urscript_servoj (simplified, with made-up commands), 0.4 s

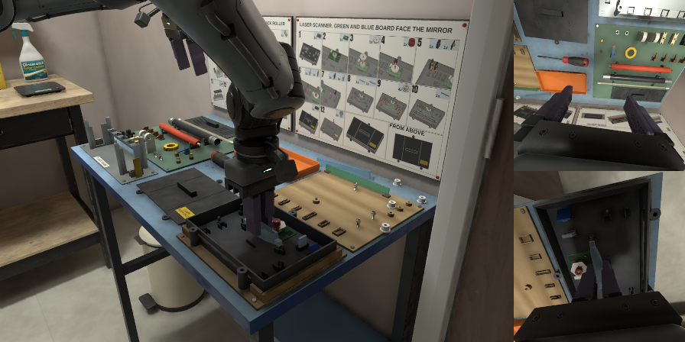R joints -21 36 -30 100 -34 -58 -18, 192 -244 36, 0 0 -100, -100 0 0, 14. L joints -22 -1 -4 125 -34 -93 31, 323 170 235, 19 -2 -98, 12 99 0, 94. Torso joints 727. Base. Camera -147 -679 385, 56 72 -41, 78 -62 -3
right: servoj([-0.3636, 0.6197, -0.5162, 1.7407, -0.5914, -1.0121, -0.3136])
right: rq_move(216)
left: servoj([-0.3827, -0.0127, -0.0767, 2.1870, -0.5999, -1.6242, 0.5373])
left: rq_move(0)
set_torso([0.727])
set_base([0.000, 0.000, 0.0000])

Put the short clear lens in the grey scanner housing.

right: servoj([-0.3488, 0.6163, -0.5421, 1.7061, -0.5542, -0.9922, -0.3364])
right: rq_move(226)
